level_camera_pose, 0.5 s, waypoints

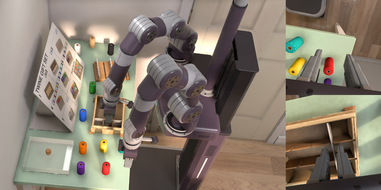R 34 1465 1035, 0 100 -1, -3 -1 -100, 18. L 119 1391 790, 0 100 0, -4 0 -100, 46. Base. Camera 1522, 10 77 62, 99 -13 0
R509866509500600499497499400018 L530848447500600500496500400046 B500500500

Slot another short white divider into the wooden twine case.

R508856524499600500466499406018 L530848448500600500496500400046
